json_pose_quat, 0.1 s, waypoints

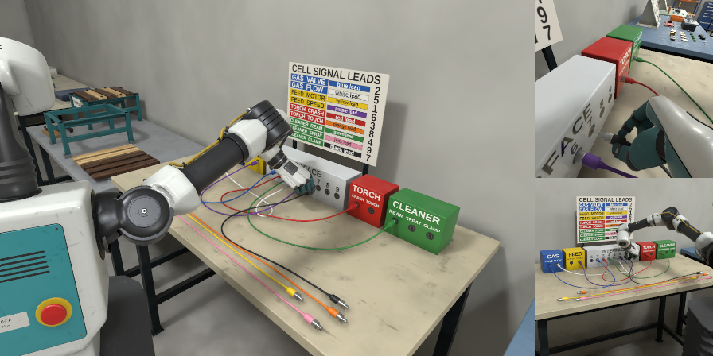R 371 -713 58, 17 -47 -86, -94 -34 0, 3, tips 16 35 125, 16 60 125, 6 45 62, -10 43 56, -22 41 51. Base. Camera -548 -179 587, 84 -35 -42, -38 -92 1
{"arm": {"position": [0.371, -0.713, 0.058], "rotation": [0.151, 0.792, -0.553, 0.212], "gripper": 0.003, "thumb": [0.016, 0.035, 0.125], "index": [0.016, 0.060, 0.125], "middle": [0.006, 0.045, 0.062], "ring": [-0.010, 0.043, 0.056], "little": [-0.022, 0.041, 0.051]}, "base": [0.000, 0.000, 0.000]}

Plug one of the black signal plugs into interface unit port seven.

{"arm": {"position": [0.374, -0.721, 0.057], "rotation": [0.150, 0.792, -0.553, 0.212], "gripper": 0.000, "thumb": [0.017, 0.047, 0.120], "index": [0.018, 0.048, 0.121], "middle": [0.006, 0.045, 0.063], "little": [-0.021, 0.041, 0.052]}, "base": [-0.001, -0.001, -0.001]}
